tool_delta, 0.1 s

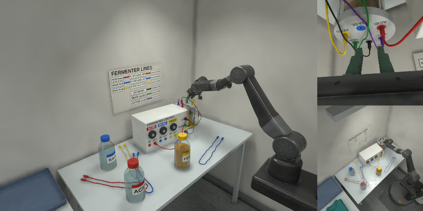R 248 482 1528, -27 72 64, -93 -1 -37, 27. Base. Camera 1537, -1 33 94, 100 3 0

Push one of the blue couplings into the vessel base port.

R504499500500501507500 B500500500
